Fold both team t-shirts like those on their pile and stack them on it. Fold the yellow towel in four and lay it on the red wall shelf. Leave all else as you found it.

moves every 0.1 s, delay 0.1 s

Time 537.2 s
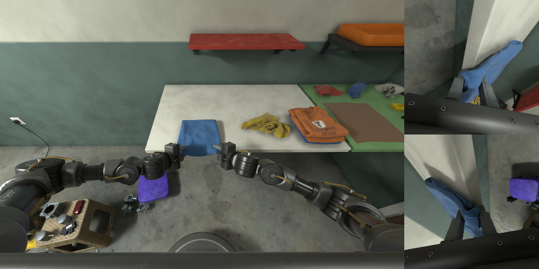C548 R515644357455554571501580439028e609619284 L479644356543554572499420561028e381599299 E500549

R501495503500500500490 L500495504500500500490
R500496502500500500490 L500496503500500500490
R500497502500500500490 L500496503500500500491
R500498502500500500491 L500497502500500500491
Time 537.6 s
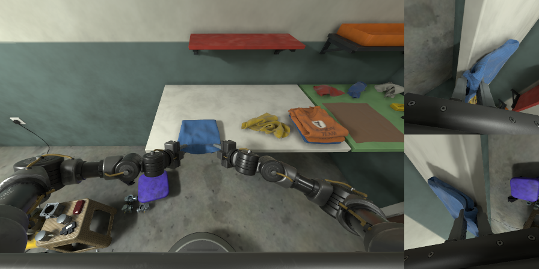C548 R515642358455554571501580439019e609618285 L479642357543554572499420560015e381597300 E500549

R500499501500500500492 L500499501500500500497
hold
R500500499500500500495 L500500500500500500495
R500500500500500500495 L500499500500500500495
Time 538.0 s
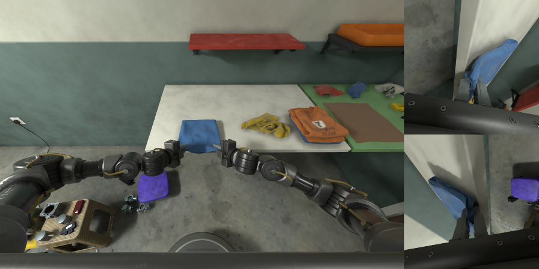C548 R515642358455554571501580439008e609618286 L479642358543554572499420560008e381597300 E500549

R499500500
hold
hold
hold
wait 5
